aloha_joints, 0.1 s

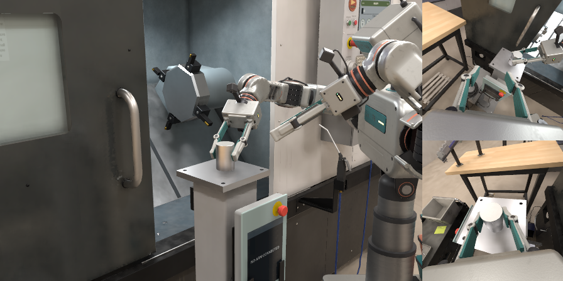R joints 102 -13 -83 55 -100 50 -10, 628 322 546, 33 77 -54, 92 -40 0, 49. L joints 94 92 -48 107 -100 93 -28, 496 509 653, 75 -32 -58, -39 -92 0, 70. Torso joints 302. Camera 630 1482 885, 3 -97 -25, -100 -3 -2
[1.634, 1.605, -0.836, 1.873, -1.752, 1.618, -0.495, 0.48, 1.788, -0.226, -1.440, 0.955, -1.740, 0.880, -0.173, 0.34, 0.302]

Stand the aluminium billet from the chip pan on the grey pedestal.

[1.634, 1.605, -0.836, 1.873, -1.752, 1.619, -0.495, 0.48, 1.783, -0.225, -1.443, 0.959, -1.744, 0.875, -0.168, 0.52, 0.302]
